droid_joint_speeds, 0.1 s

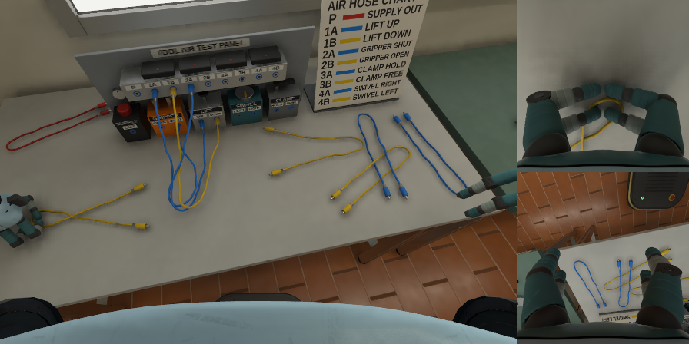R joints 115 113 -111 126 84 -97 -75, 302 -451 191, 0 0 -100, 0 100 0, 112, tips 19 -66 131, 19 66 131, -19 66 131, -19 -66 131. L joints 62 90 -101 84 94 -51 -154, 326 566 -7, 0 0 -100, 84 54 0, 3, tips 19 9 109, 19 -10 109, -19 -9 109, -19 9 109. Torso joints 751. Base. Head 0 60. Camera 118 -2 615, 51 0 -86, 0 -100 0

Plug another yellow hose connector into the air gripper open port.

[0.00, 0.00, 0.00, 0.00, 0.00, 0.00, 0.00, 0.00, 0.000, 0.000, 0.000, 0.000, 0.000, 0.000, 0.000, 0.000, 0.000, 0.000, 0.000, 0.000, 0.01, 0.01, 0.01, 0.00, 0.00, -0.02, 0.00, 0.92, 0.000, 0.065, 0.000, 0.000, -0.069, -0.001, 0.000, -0.073, 0.000, 0.000, 0.071, 0.002, 0.000, 0.000, 0.000, 0.00, 0.00, 0.00]
